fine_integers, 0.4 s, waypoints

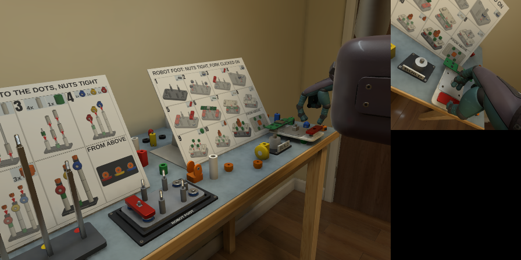R 395 -406 82, 3 0 -100, 100 -6 3, 35, tips 15 22 124, 23 71 125, 7 72 125, -10 40 66, -21 39 59. Base. Camera 54 396 329, 71 -63 -31, -68 -73 -6
39526,-40584,8203,22724,21381,422,3501,1513,2164,12413,2345,7140,12526,684,7190,12514,-1005,4019,6644,-2081,3880,5945,0,0,0

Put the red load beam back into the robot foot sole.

39260,-42555,6406,22158,21982,430,3539,1519,2101,12402,2347,7194,12511,687,7182,12517,-1014,4038,6625,-2119,3885,5992,10,-6,0
